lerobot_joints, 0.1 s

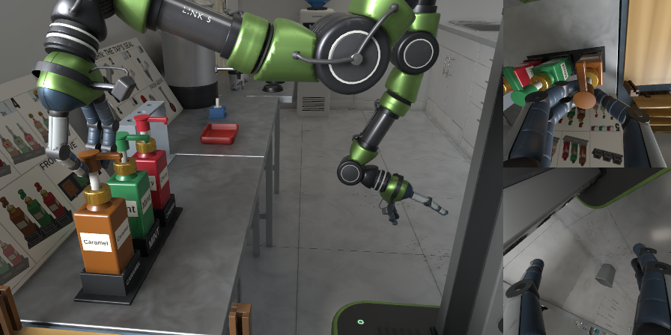R joints -5 -5 32 18 -101 35, 17 -205 604, -65 -15 -75, 69 -52 -50, 126, tips 0 -75 146, 12 74 147, -12 74 147. L joints 11 29 83 -31 -94 -119, 642 373 993, 3 -10 -99, 21 97 -9, 11, tips 0 15 144, 12 -16 146, -12 -11 145. Torso joints 692. Base. Camera 348 871 1217, 12 -91 -41, -99 -12 -2
{"right_j1.pos": -5.3, "right_j2.pos": -4.5, "right_j3.pos": 31.7, "right_j4.pos": 18.1, "right_j5.pos": -101.3, "right_j6.pos": 35.4, "right_grip.pos": 100, "right_thumb_x.pos": 0.0, "right_thumb_y.pos": -74.9, "right_thumb_z.pos": 145.6, "right_index_x.pos": 11.5, "right_index_y.pos": 73.7, "right_index_z.pos": 146.7, "right_middle_x.pos": -11.5, "right_middle_y.pos": 73.7, "right_middle_z.pos": 146.7, "left_j1.pos": 11.1, "left_j2.pos": 29.4, "left_j3.pos": 83.1, "left_j4.pos": -30.5, "left_j5.pos": -93.9, "left_j6.pos": -119.3, "left_grip.pos": 9, "left_thumb_x.pos": 0.0, "left_thumb_y.pos": 15.0, "left_thumb_z.pos": 143.8, "left_index_x.pos": 11.5, "left_index_y.pos": -15.9, "left_index_z.pos": 145.9, "left_middle_x.pos": -11.5, "left_middle_y.pos": -11.2, "left_middle_z.pos": 145.3, "t1.pos": 691.7, "forward.pos": 0.0, "left.pos": 0.0, "turn_left.pos": 0.0}

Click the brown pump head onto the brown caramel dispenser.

{"right_j1.pos": -5.4, "right_j2.pos": -4.5, "right_j3.pos": 31.7, "right_j4.pos": 18.2, "right_j5.pos": -101.4, "right_j6.pos": 35.5, "right_grip.pos": 100, "right_thumb_x.pos": 0.0, "right_thumb_y.pos": -74.8, "right_thumb_z.pos": 145.6, "right_index_x.pos": 11.5, "right_index_y.pos": 73.6, "right_index_z.pos": 146.8, "right_middle_x.pos": -11.5, "right_middle_y.pos": 73.6, "right_middle_z.pos": 146.8, "left_j1.pos": 11.1, "left_j2.pos": 29.0, "left_j3.pos": 81.9, "left_j4.pos": -30.4, "left_j5.pos": -92.6, "left_j6.pos": -118.5, "left_grip.pos": 0, "left_thumb_x.pos": 0.0, "left_thumb_y.pos": -3.5, "left_thumb_z.pos": 135.2, "left_index_x.pos": 11.5, "left_index_y.pos": 5.1, "left_index_z.pos": 136.9, "left_middle_x.pos": -11.5, "left_middle_y.pos": 1.6, "left_middle_z.pos": 140.2, "t1.pos": 691.5, "forward.pos": 0.0, "left.pos": 0.0, "turn_left.pos": 0.0}
